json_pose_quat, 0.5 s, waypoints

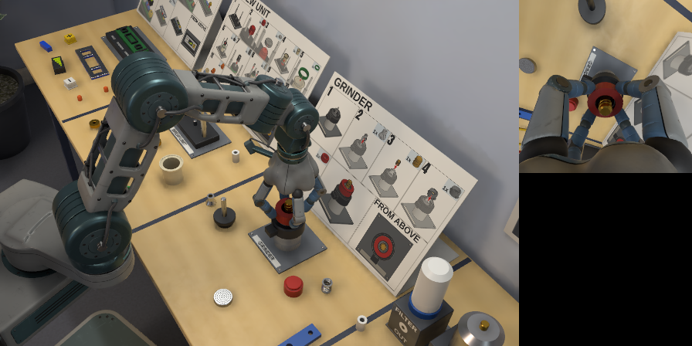R 454 -321 913, 0 0 -100, 80 -60 0, 52, tips 0 -36 157, 36 0 157, 0 35 157, -35 0 157. Base. Camera -221 -796 1845, 54 45 -71, 64 -77 0
{"arm": {"position": [0.454, -0.321, 0.913], "rotation": [0.000, 0.893, 0.449, 0.002], "gripper": 0.052, "thumb": [0.000, -0.036, 0.157], "index": [0.036, 0.000, 0.157], "middle": [0.000, 0.035, 0.157], "ring": [-0.035, 0.000, 0.157]}, "base": [0.000, 0.000, 0.000]}

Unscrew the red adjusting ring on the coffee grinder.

{"arm": {"position": [0.454, -0.321, 0.915], "rotation": [0.002, 0.529, 0.849, -0.002], "gripper": 0.036, "thumb": [0.000, -0.022, 0.152], "index": [0.014, -0.002, 0.148], "middle": [0.000, 0.014, 0.149], "ring": [-0.012, -0.002, 0.148]}, "base": [0.000, 0.000, -0.001]}
